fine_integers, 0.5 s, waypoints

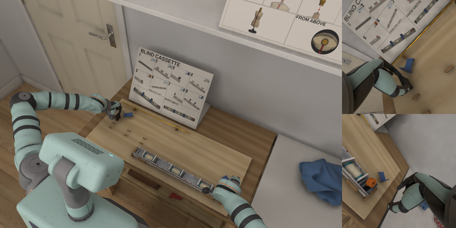R 437 -342 127, -1 -16 -99, 100 0 -1, 26, tips 13 13 104, 13 66 106, 5 36 62. L 566 328 48, -2 0 -100, -100 -2 2, 17, tips 14 -19 104, 13 -60 105, 6 -37 53. Base. Camera -39 -340 1128, 54 31 -78, 50 -87 0
43702,-34223,12685,21418,21456,-1841,2590,1296,1265,10450,1278,6585,10556,531,3646,6218,56634,32782,4760,22375,-21875,-141,1659,1418,-1937,10415,1305,-5966,10488,571,-3745,5281,0,0,0

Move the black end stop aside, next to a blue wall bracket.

44278,-27929,12236,18879,18949,-5623,2654,1300,1198,10450,1277,6638,10557,532,3647,6230,56792,32997,6078,22363,-21867,-143,2840,1362,-1033,10422,1319,-6852,10493,571,-3696,5581,-1,-14,-3
